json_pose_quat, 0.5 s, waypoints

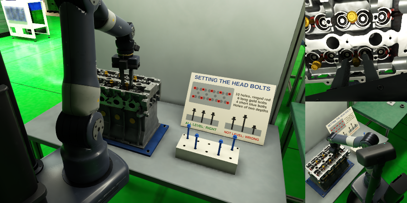R 416 132 308, 1 0 -100, 41 -91 0, 27. Base. Camera -267 -494 718, 71 51 -48, 58 -81 1
{"arm": {"position": [0.416, 0.132, 0.308], "rotation": [0.001, -0.977, -0.212, -0.003], "gripper": 0.027}, "base": [0.000, 0.000, 0.000]}

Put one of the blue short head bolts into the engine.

{"arm": {"position": [0.421, 0.119, 0.344]}}
